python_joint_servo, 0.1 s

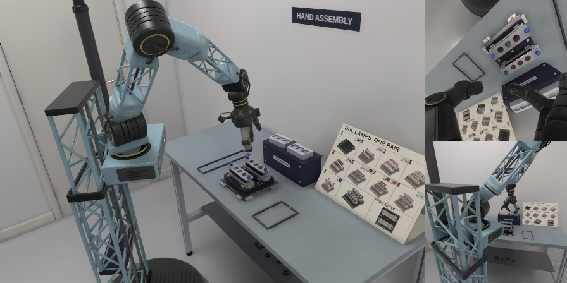R joints 61 39 81 135 -64 49 -15, 537 28 237, 16 -4 -99, 20 98 0, 47, tips 0 -36 158, 30 124 157, 0 34 160, -30 124 157. Torso joints 603. Base. Camera 405 -1268 936, -1 89 -46, 99 -4 -10
arm.servo_j([1.056, 0.684, 1.406, 2.352, -1.119, 0.854, -0.254])
arm.gripper.move(0.047)
arm.move_thumb(0.000, -0.036, 0.158)
arm.move_index(0.030, 0.124, 0.157)
arm.move_middle(0.000, 0.034, 0.160)
arm.move_ring(-0.030, 0.124, 0.157)
torso.move(0.603)
base.move(0.000, 0.000, 0.000)

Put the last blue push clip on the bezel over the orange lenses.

finish()
